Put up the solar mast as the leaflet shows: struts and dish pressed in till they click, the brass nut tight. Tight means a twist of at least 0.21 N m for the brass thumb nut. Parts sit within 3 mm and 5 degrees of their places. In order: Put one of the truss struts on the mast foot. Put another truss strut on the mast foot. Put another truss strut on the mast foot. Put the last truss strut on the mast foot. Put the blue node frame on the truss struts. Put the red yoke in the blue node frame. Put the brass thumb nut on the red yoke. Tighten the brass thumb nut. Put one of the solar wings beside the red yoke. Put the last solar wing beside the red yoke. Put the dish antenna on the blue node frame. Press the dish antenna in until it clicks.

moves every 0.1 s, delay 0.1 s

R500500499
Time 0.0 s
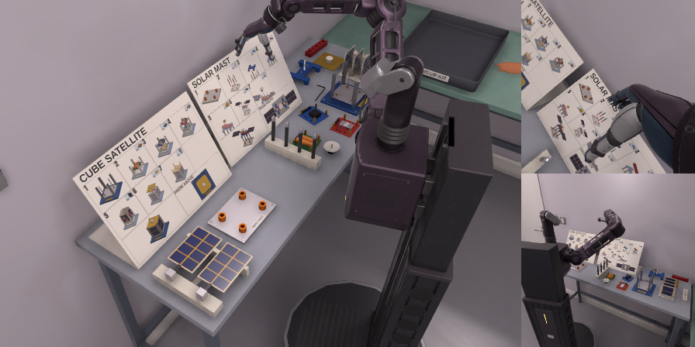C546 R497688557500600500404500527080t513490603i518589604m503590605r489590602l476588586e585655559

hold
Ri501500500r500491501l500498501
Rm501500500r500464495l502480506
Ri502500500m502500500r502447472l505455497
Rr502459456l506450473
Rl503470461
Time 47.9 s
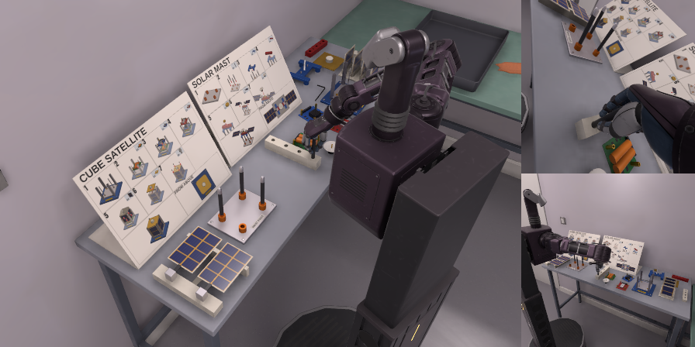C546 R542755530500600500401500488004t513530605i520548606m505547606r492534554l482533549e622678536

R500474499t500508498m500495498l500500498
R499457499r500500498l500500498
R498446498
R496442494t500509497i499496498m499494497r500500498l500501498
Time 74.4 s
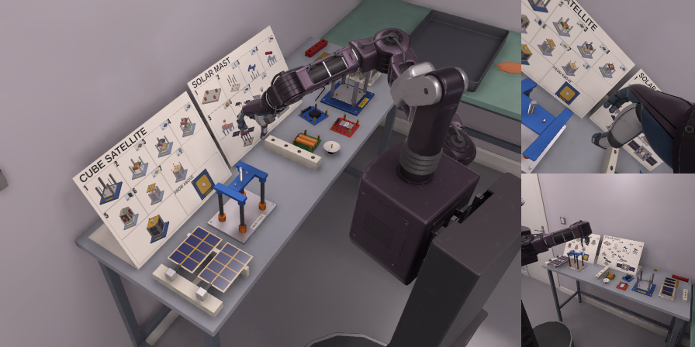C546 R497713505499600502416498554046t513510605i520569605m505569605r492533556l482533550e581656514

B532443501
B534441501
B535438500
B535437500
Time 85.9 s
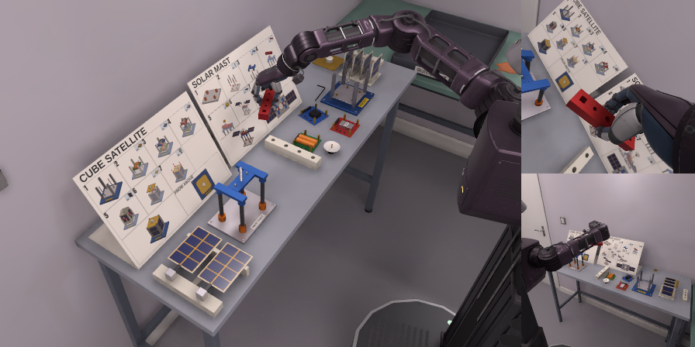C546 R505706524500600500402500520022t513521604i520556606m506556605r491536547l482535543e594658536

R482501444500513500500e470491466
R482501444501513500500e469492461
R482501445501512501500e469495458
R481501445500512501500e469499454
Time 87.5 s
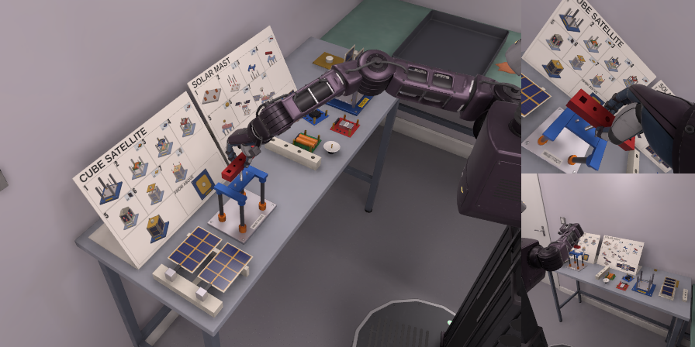C546 R488717477500600500417500555022t513521604i520556606m506556605r491536547l482535543e568662496

R501498499
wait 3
R501503499501500502500
R502507499501500503500
R502510499
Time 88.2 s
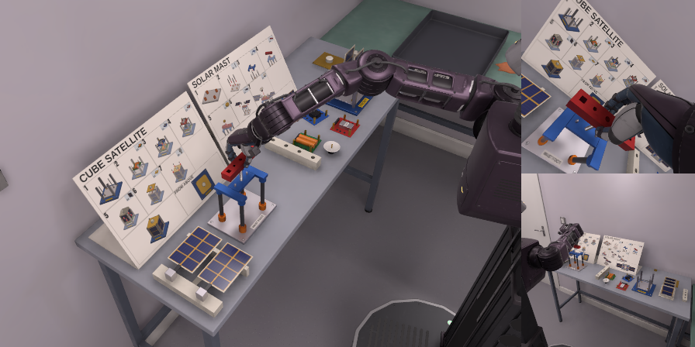C546 R488717477499600500417499555022t513521604i520556606m506556605r491536547l482535543e568662496

R502509499
R501505499
hold
hold
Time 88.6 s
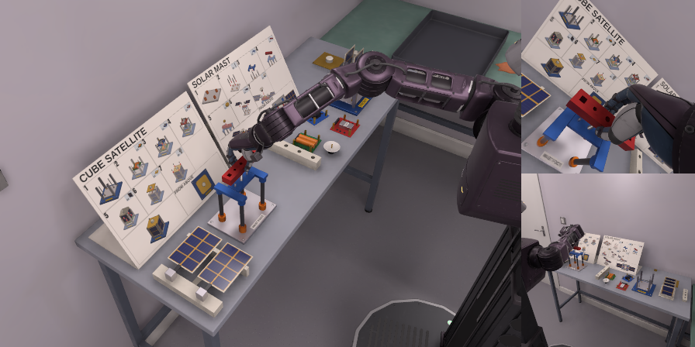C546 R488721477498600501417498555022t513521604i520556606m506556605r491536547l482535543e568664497

R501499499
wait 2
R501507499e499502498
R501516499e499505497
R501521499e498510497
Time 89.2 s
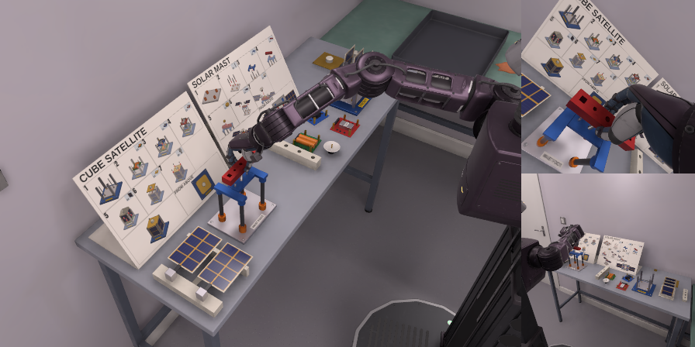C546 R488722477497600501417498555022t513521604i520556606m506556605r491536547l482535543e568664497

R501520499
R501516499t503520493m499490496
R501512499
R501506499
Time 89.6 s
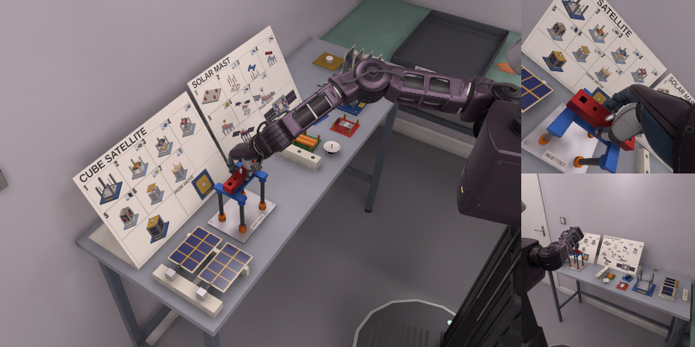C546 R488730477498600501417498555022t513521604i520556606m505556605r491536547l482535543e567668496

hold
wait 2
Rt501510498i500494499m500495499
R501498499t499500500i500499500m500499500
Rt500498500i500502500m500502500
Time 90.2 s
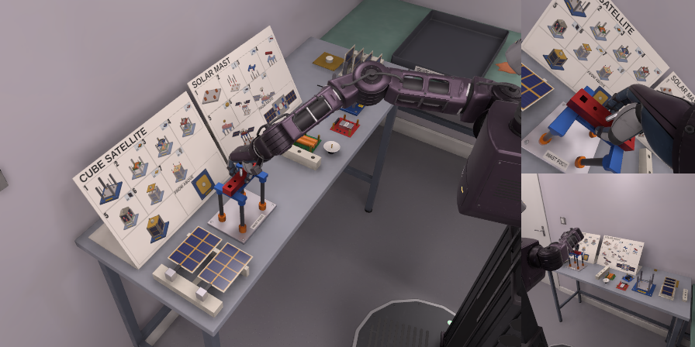C546 R488732477497600501417498555023t513521604i520557606m505557605r491536547l482535543e567670496

Rt500496500i499504500m500504500
Rt500494499i499508499m500507499r500500501l500500501
Rt500496500i500506499m500505500r500498505l500500503
Ri500503499r500499503l501498504
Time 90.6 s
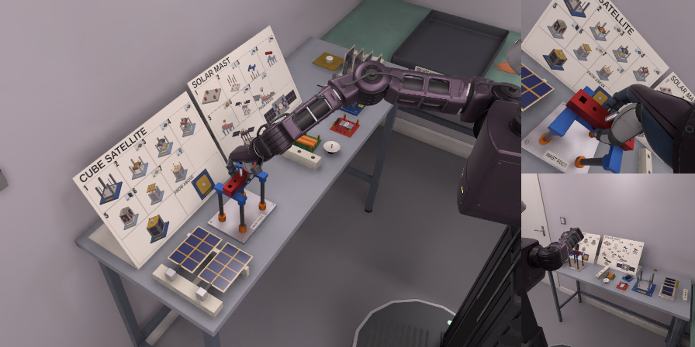C546 R488731477497600501417498555032t513516604i519561606m505561605r491536547l482535543e567669496

R501492499t500500501r500498503l500499502
R501479499i500499500r500498503l501498503
R501463499
R501454499r500500502l501499502
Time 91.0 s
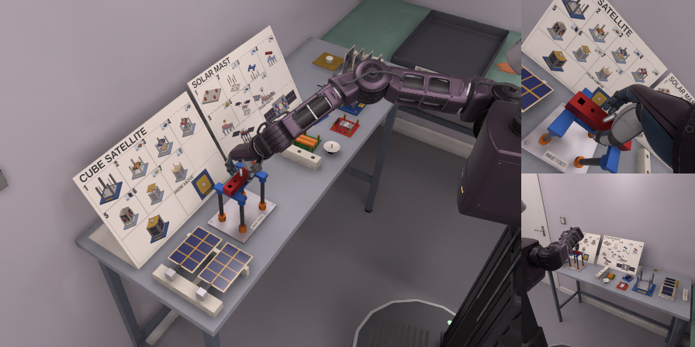C546 R488728477497600500417498555037t513514605i519564605m505564605r491534552l482533547e567668496

R501449499l500500501e505471500
R501449499r500500501l500500501
R501450499r500500501
R501453498
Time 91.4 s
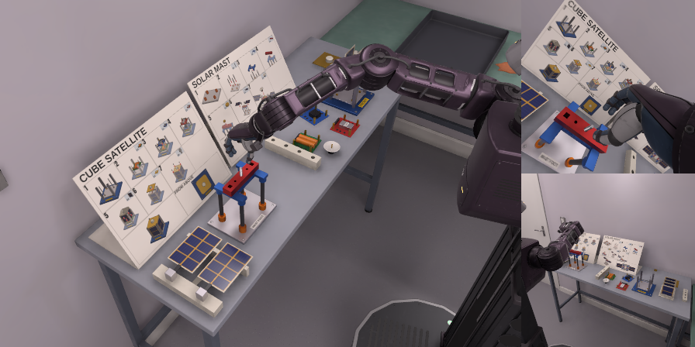C546 R488710477497600501417497555036t513515605i519563605m505564605r492533554l482532549e569658497

R501461499r500501501
R501470499
R500480499
R500490499
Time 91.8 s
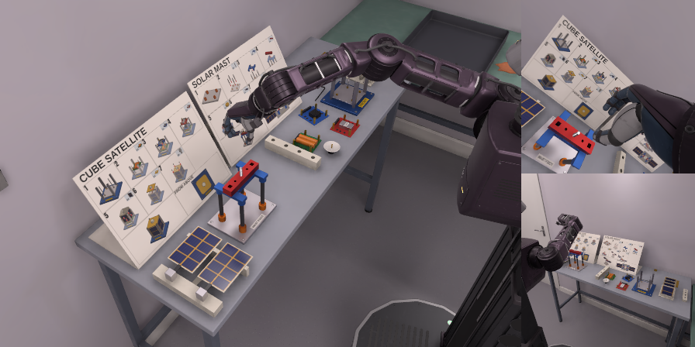C546 R488695477497600501417498555036t513515605i519563605m505564605r492534555l482532550e570651495

hold
hold
hold
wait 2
B501496500
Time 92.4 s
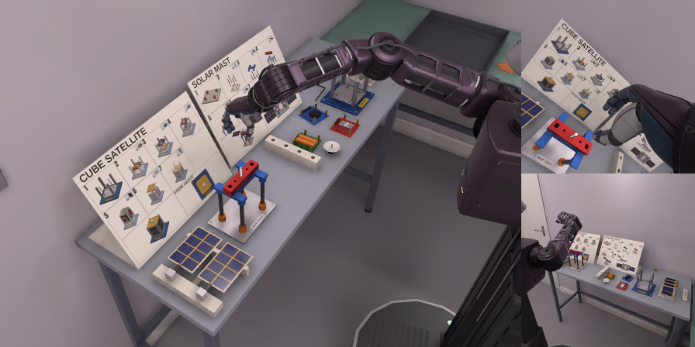C546 R488693477498600501417498555036t513515605i519563605m505564605r492534555l482532550e570650495

B502490500
B504482500
B505474500
B506467500
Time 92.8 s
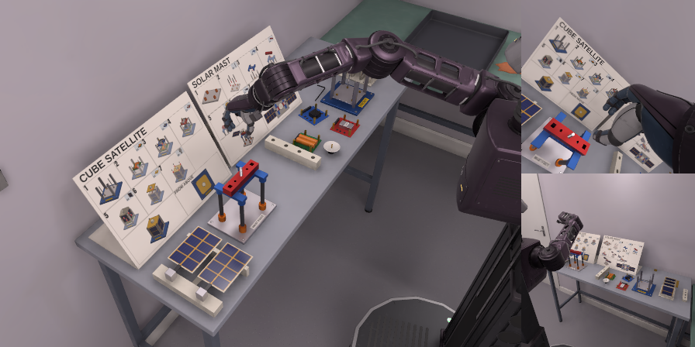C546 R489692482498600501417497555036t513515605i519563605m505564605r492534555l482532550e571650502

B508460500
B510454501
B510449501
B511444500
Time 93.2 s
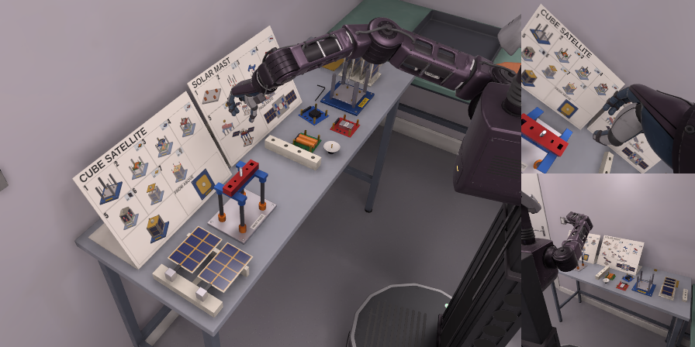C546 R490692497498600501417498555036t513515605i519563605m505564605r492534555l482532550e573650515

B512439500
B513436501
B513434501
B514432500
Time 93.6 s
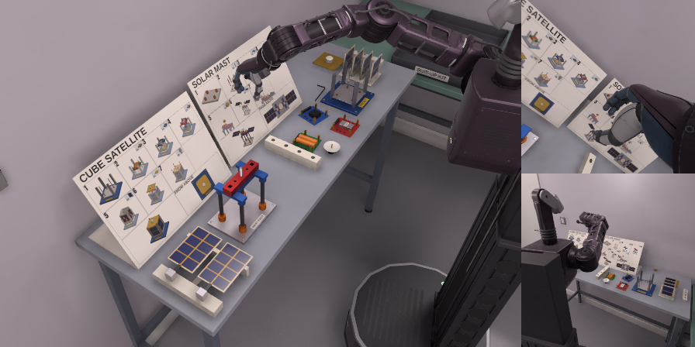C546 R493693522498600501416498555036t513515605i519563605m505564605r492534555l482532550e575650540

B514431500
B514429501
B514431501
B514433500
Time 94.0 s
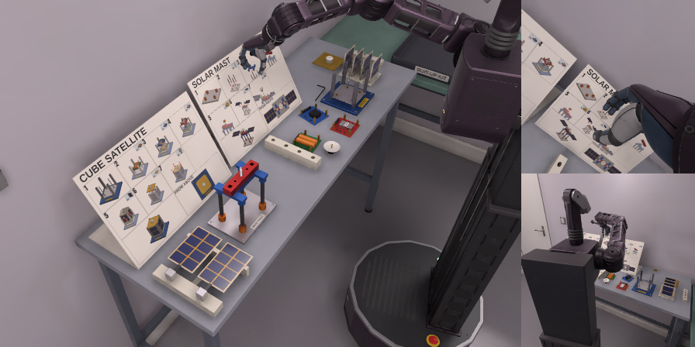C546 R496693551498600501416498555036t513515605i519563605m505564605r492534555l482532550e579650569

B513435500
B512438500
B511443501
B511448501
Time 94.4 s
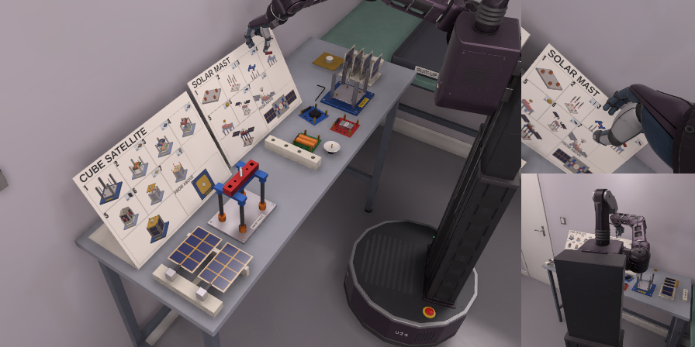C546 R499693579498600500416498555036t513515605i519563605m505564605r492534555l482532550e582650597

B510453500
B508459500
B507465500
B506473500
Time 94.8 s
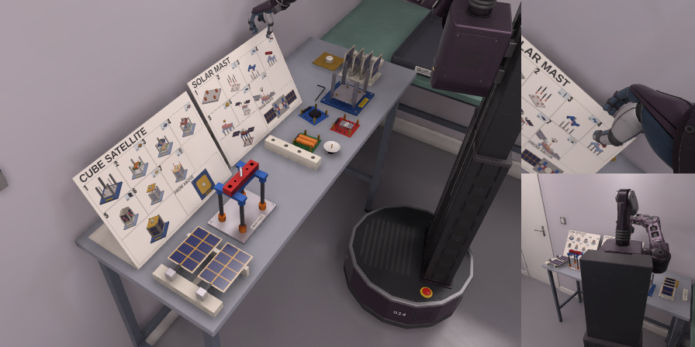C546 R501693599498600500416498555036t513515605i519563605m505564605r492534555l482532550e584650617

B504480500
B502488500
hold
hold
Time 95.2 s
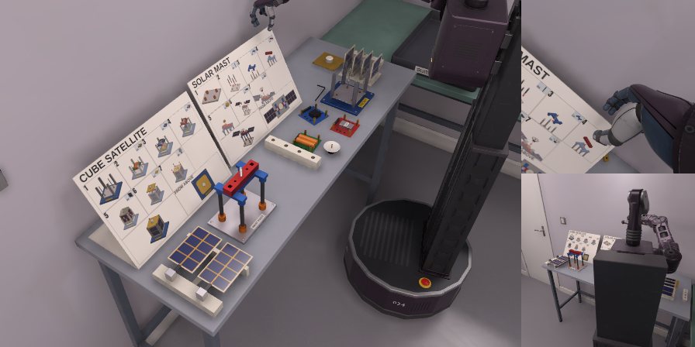C546 R502693609498600500416498555036t513515605i519563605m505564605r492534555l482532550e585650626

hold
hold
hold
R507500517500497500500t500496500i500504500m500504500
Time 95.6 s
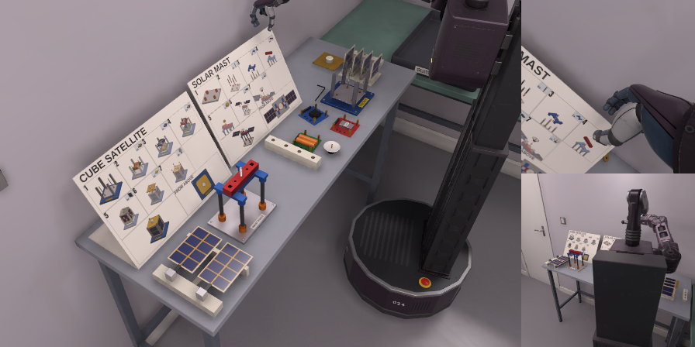C546 R502692608498600501416498555036t513515605i519563605m505564605r492534555l482532550e585650626

R513499533500494500500
R518499549500491499500
R521499555500490499500
R521500557500489499500e529499551
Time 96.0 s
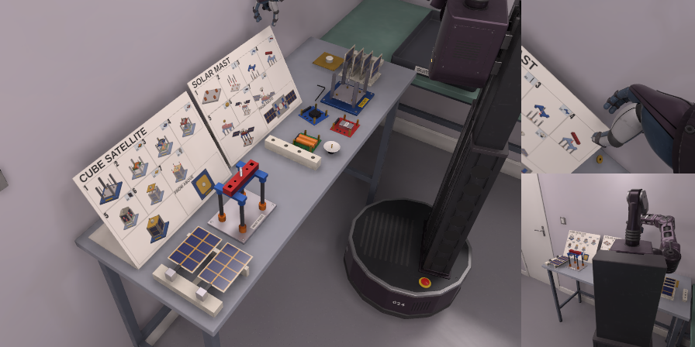C546 R506692619498600501413498549043t513511605i519567605m505568605r492534555l482532550e589649638

R521500556500489499500
R521502556500489499500
R521506556500490499500
R520516554500491499500
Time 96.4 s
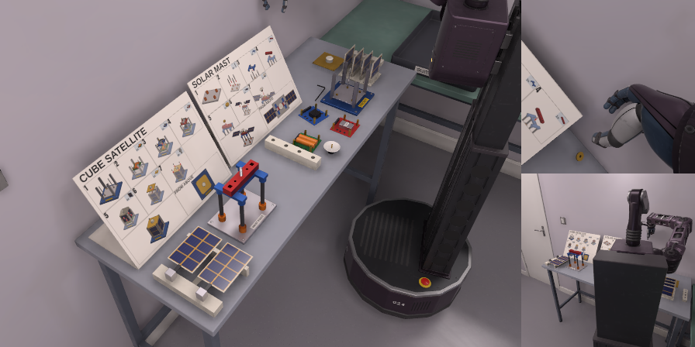C546 R514693641499600500407499536044t513511605i519567605m505568605r492534555l482532550e600650657

R518527549500491499500e524518529
R514539537500493499500
R510549527500495499500
R505559517
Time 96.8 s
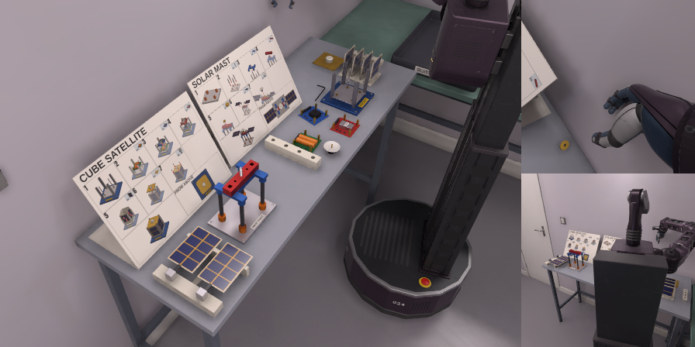C546 R521701659499600500403499524043t513511605i519567605m506566605r492534555l482532550e609657669

R500564509
R498566504499500499500m499505500e496529500
R497566502m499507500
R496565501
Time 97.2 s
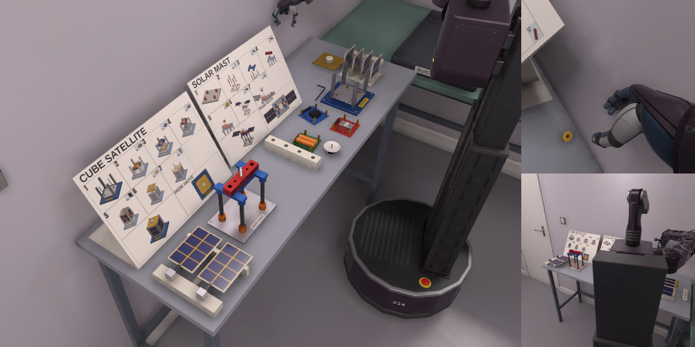C546 R523726664499600500402499522042t513511605i519567605m506563605r492534555l482532550e610671671

R496563501500501499500m498508499
R496559501m498509499e488528489
R496552501m498510500
R496541502m498510500
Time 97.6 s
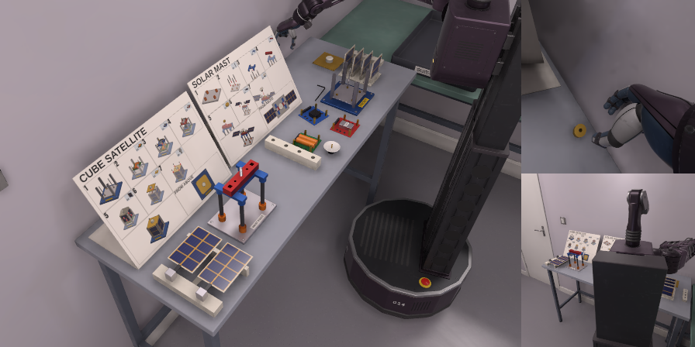C546 R523746663499600501402498521042t513511605i519567605m506564605r492534555l482532550e608679669

R496530502m498510500
R496519502m497510500
R496512501
Rm497510499
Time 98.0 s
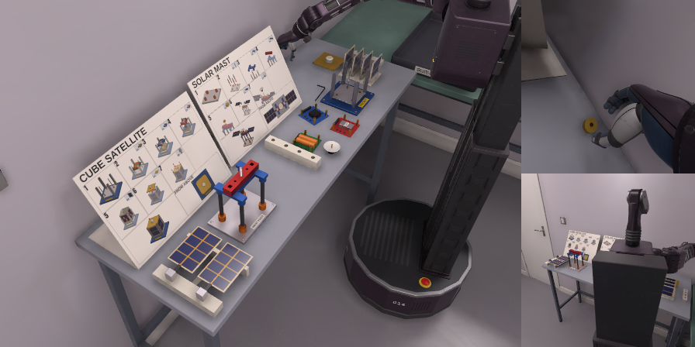C546 R523757663498600501402498521043t513511605i519567605m506566605r492534555l482532550e606686667

R495505502
R495504502
hold
hold
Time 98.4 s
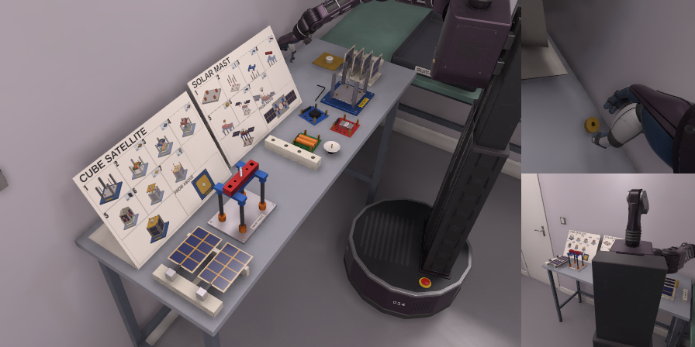C546 R523758663497600501402497521044t513511605i519567605m505567605r492534555l482532550e606686667

R493516503498502495500
R491528504497503494500m498510499
R491534504
R491529505t500505500i500495501m499501501
R492520505m499497501
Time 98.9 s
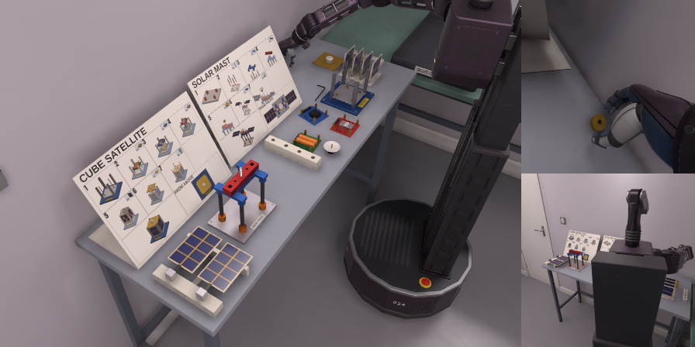C546 R522765663499600500402499522042t513511605i519567605m506564605r492534555l482532550e603691663

R494512505t500505500i500495500m499496500
R496506503t500505499i500493499m499495500
Rt500505500i500494500m499501501
Rt499500500i500495500
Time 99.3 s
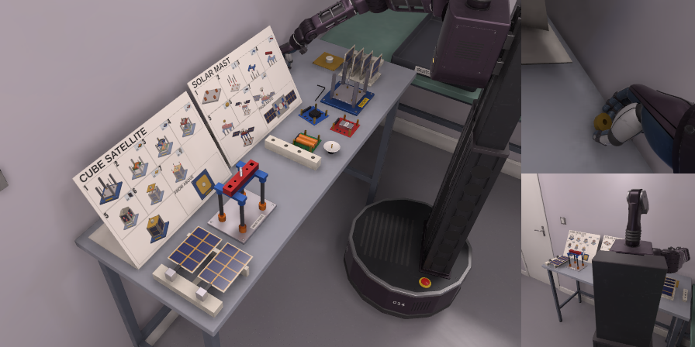C546 R521769664500600500403500522029t513514605i519560605m506552604r492534555l482532550e602694661

Ri500495500
R499503501i500494500
Ri500494500
Ri500494500
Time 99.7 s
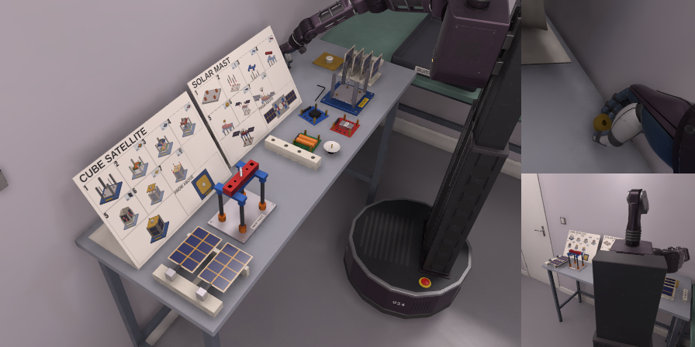C546 R521769664501600499403501523027t513513605i520556606m506550605r492534555l482532550e602694661

R500495500i500492499
R502481499i500492499
R505466494500499498500i500493499e509473516
R512455486500496499500t501508499i500498499m500499500e512466521
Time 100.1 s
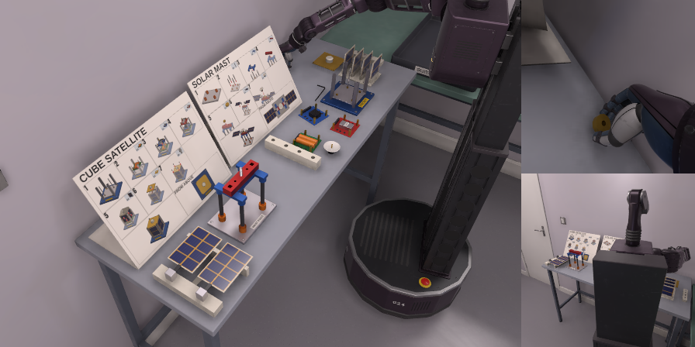C546 R521768664502600499403502523024t512513605i520550606m505550605r492534555l482532550e603692662

R521454476499493499500t502515498i499496498m500495498r500500498l500501499e518463523
R528454469499491500500t502520496i498493497m500492497l501500498e524467524
R532456466499490500500i498490496r500500497l501500498e524470521
R533457465500489500500i498488496m500493498l501500498e525475519
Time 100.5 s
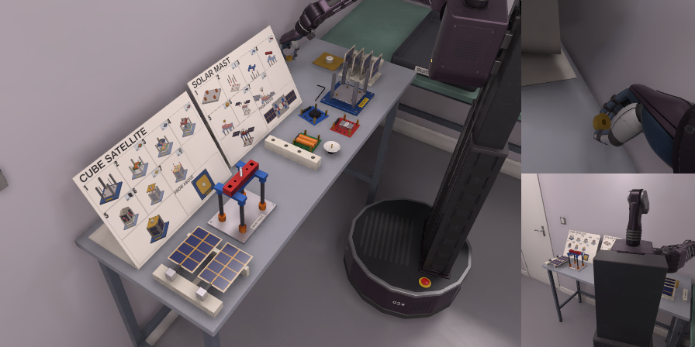C546 R528751658502600499401503515021t512516605i520551606m505550605r492534554l482533549e609680671

R533458464500489499500r500500498l500500498e522477514
R533457463500488499500r500500498l500500498e520477511
R534457463499489499500
R534457464499489499500m499493497r500500498l500501498
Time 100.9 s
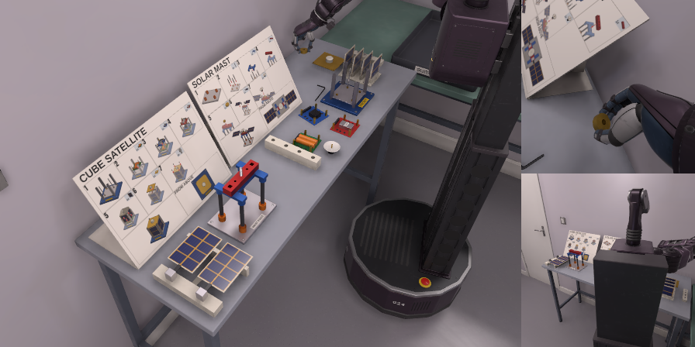C546 R540736645502600500400502501021t512516605i521550606m506549605r492534551l482533546e618671677

R533458465500489499500
R532460466500489499500t503517496r500500498
R527466471500491499500
R522472476500492499500
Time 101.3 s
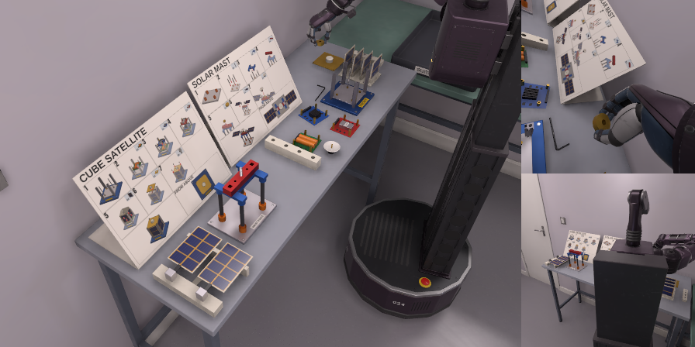C546 R553721633502600500401502486021t512516605i521550606m505549605r492534549l482534544e625663680

R515481483m500494497r500501499l500501499
hold
R502497496500499500500t502513498i497491497m500496498r500501499
hold
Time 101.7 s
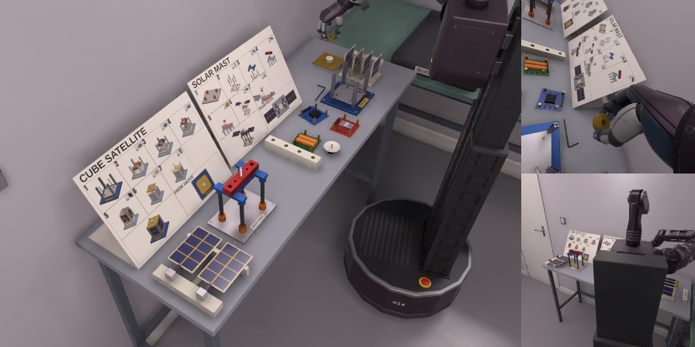C546 R559713627503600500402503480021t513516604i521550606m506549605r492535548l482534543e627660680

Ri498491497r500501499
hold
B501504501
B503511503
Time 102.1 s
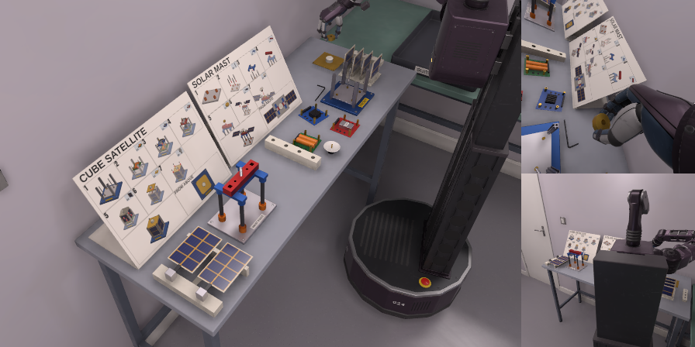C546 R559713626503600500402503479021t513515605i520550606m506549605r492536547l482535543e627660680

B505519505
B508526507
B510534509
B512541511
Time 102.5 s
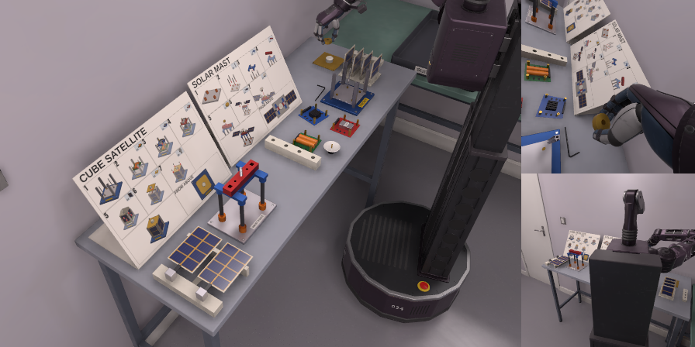C546 R554713619503600500403503477021t513515605i520550606m506549605r492536547l482535543e621660673

B513548513
B515553515
B516558516
B517563517
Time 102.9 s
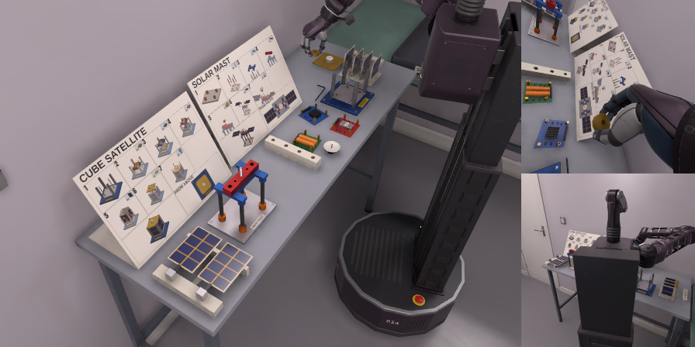C546 R542713599503600500403503474021t513515605i520550606m506549605r492536547l482535543e607660655

Rt500514498m499497499 B518566518
B519568519
B519571520
B519572520
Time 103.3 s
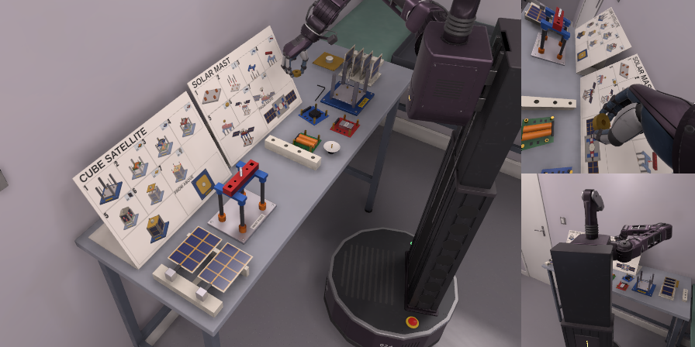C546 R525713569503600500405503469021t512515605i520550606m505549605r492536547l482535543e587660628

B519571519
B520570519
B519570519
B518566518
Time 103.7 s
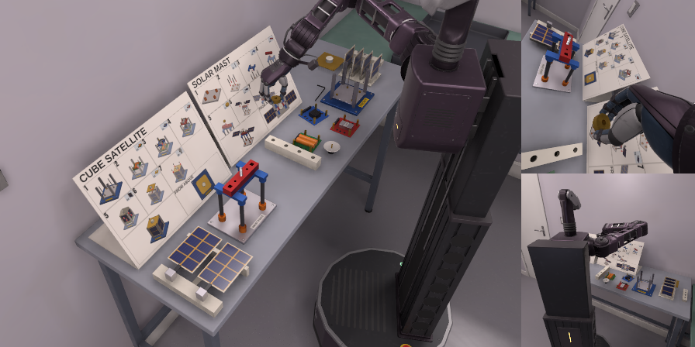C546 R509713534503600501407503464021t512516605i520550606m505549605r492536547l482535543e567660598

B517563517
B516557515
B515553514
B513547513
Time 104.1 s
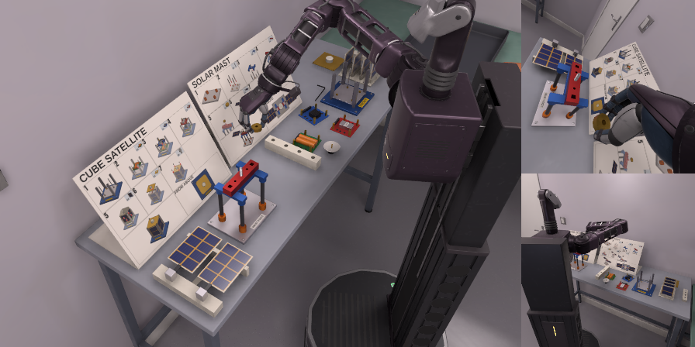C546 R495713503503600501409503459021t512516605i520550606m505549605r492536547l482535543e552660570

B511541512
B510534509
B508526507
B505519505
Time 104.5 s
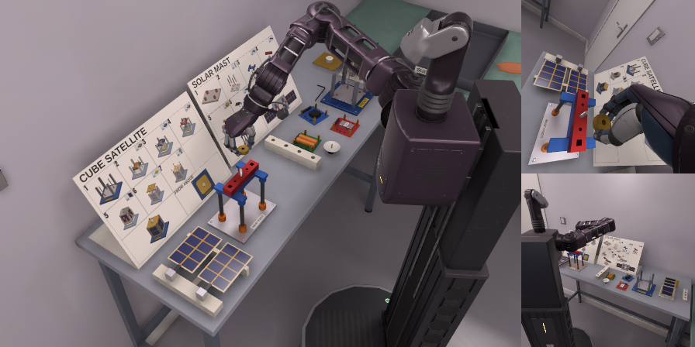C546 R488713482503600501410503456021t512516605i520550606m505549605r492536547l482535543e542660551

B503511503
Rt503513498m500496498
hold
hold
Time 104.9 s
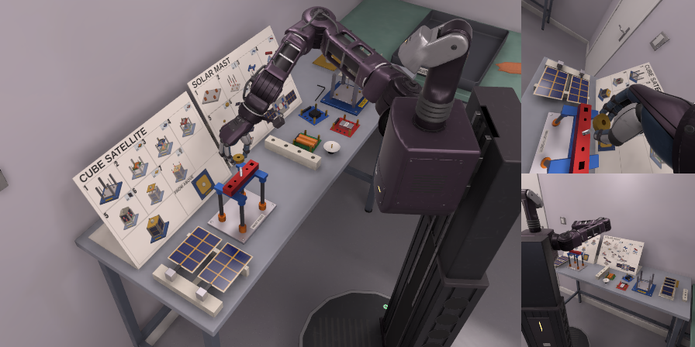C546 R486713476503600501411503455021t512516605i520550606m505549605r492536547l482535543e539660545

hold
hold
R506503498500500501500
R511506499499499503500
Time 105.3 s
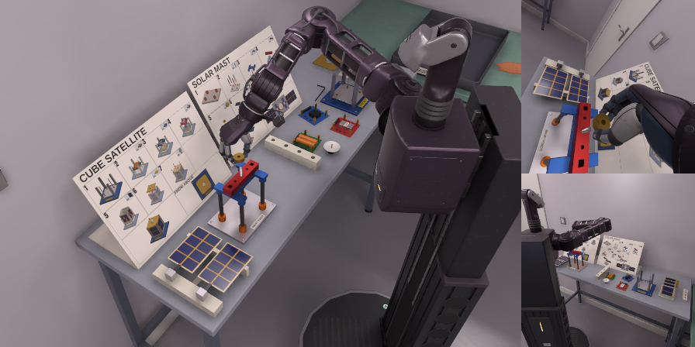C546 R486713476503600501411503455021t513515605i520550606m505549605r492536547l482535543e538660545

R510507500t500514498i498490497
R505505500
R501503499
hold
